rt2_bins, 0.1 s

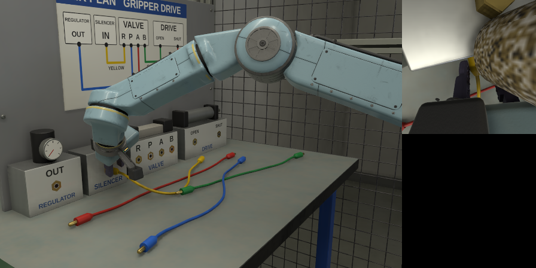R 801 135 55, 46 -36 -81, 0 -91 41, 28. Base. Camera 140 681 324, 58 -79 -21, -81 -59 0

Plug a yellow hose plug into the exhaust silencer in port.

0 126 130 130 128 128 128 156 128 128 128
